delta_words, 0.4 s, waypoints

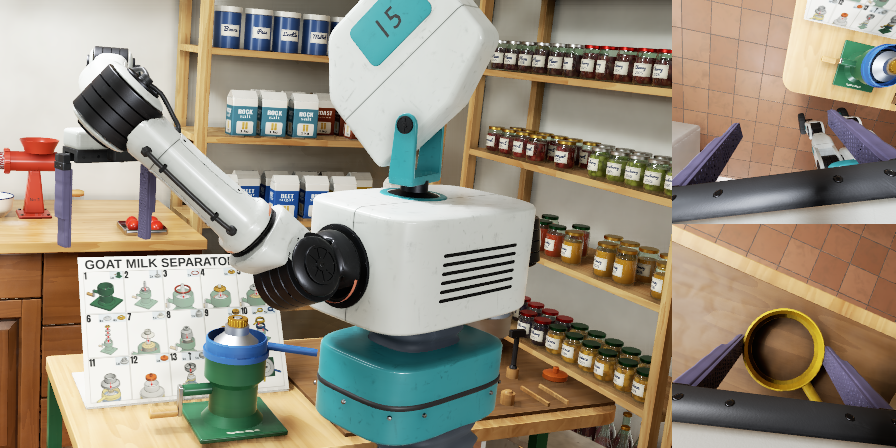R 184 690 2102, -22 94 26, 77 0 64, 114. L -336 322 1371, 0 100 0, 73 0 69, 128. Base. Camera 1530, 2 20 98, 100 -8 0

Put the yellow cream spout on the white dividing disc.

R left 64 up 83 near 98 cw 13 close 10 L right 0 B500500500
